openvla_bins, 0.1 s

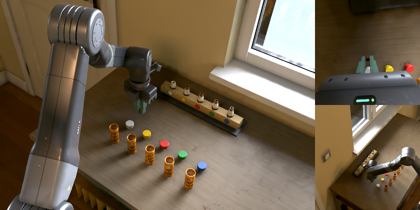R -62 15 1263, -2 72 70, 81 42 -41, 12. Base. Camera 940, 3 -71 -70

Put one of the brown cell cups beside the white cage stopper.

128 131 130 128 128 128 22 128 128 128
